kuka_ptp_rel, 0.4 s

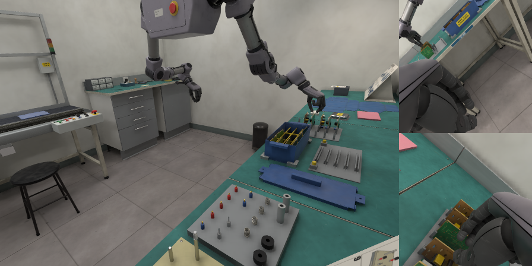R joints 31 5 42 -38 -71 94, 561 -433 108, 0 -6 -100, 10 -99 6, 13, tips 15 33 125, 22 61 126, 5 61 126, -11 40 66, -27 38 60. L joints 8 26 86 68 -96 -95, 408 324 121, 5 -9 -99, 10 99 -9, 8, tips 15 -35 124, 21 -58 125, 5 -58 125, -11 -40 66, -27 -38 59. Torso joints 632. Base. Camera -670 -659 427, 69 62 -36, 65 -76 -6

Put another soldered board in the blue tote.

R: PTP_REL {A1 0.55, A2 -0.12, A3 -1.93, A4 -0.43, A5 1.05, A6 0.96}
L: GRIP(8.0)
